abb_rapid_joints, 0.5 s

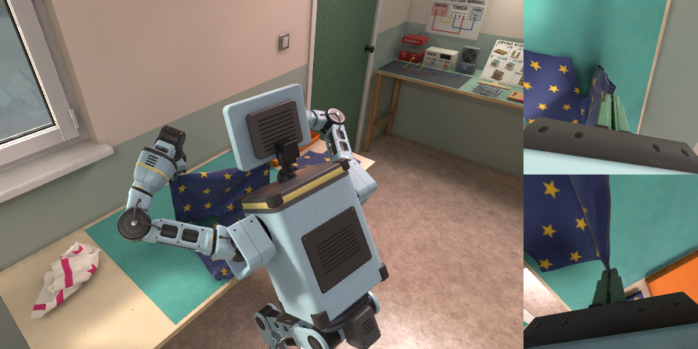R joints 147 37 -82 118 -76 99 -5, 441 -134 197, 20 -1 -98, 98 -4 20, 3. L joints 154 57 -76 110 105 -109 -36, 465 291 295, 31 -1 -95, 95 -3 31, 2. Torso joints 288. Base. Camera -623 684 1091, 65 -48 -58, -61 -79 -2
T_ROB_R: MoveAbsJ [147.0,37.0,-81.9,118.1,-75.5,99.2,-4.9], vmax, fine, tool0;
T_ROB_R: g_MoveTo 3.2;
T_ROB_L: MoveAbsJ [153.7,56.9,-75.7,109.5,104.8,-109.2,-35.8], vmax, fine, tool0;
T_ROB_L: g_MoveTo 2.4;
Set_torso [287.7];
Set_base [0.0,0.0,0.0];

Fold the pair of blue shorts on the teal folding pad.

T_ROB_R: MoveAbsJ [146.9,36.8,-82.0,117.2,-75.9,99.3,-5.7], vmax, fine, tool0;
T_ROB_R: g_MoveTo 0.0;
T_ROB_L: MoveAbsJ [153.5,56.4,-75.8,108.8,104.3,-109.1,-36.3], vmax, fine, tool0;
T_ROB_L: g_MoveTo 0.0;
Set_base [-4.2,0.0,0.0];
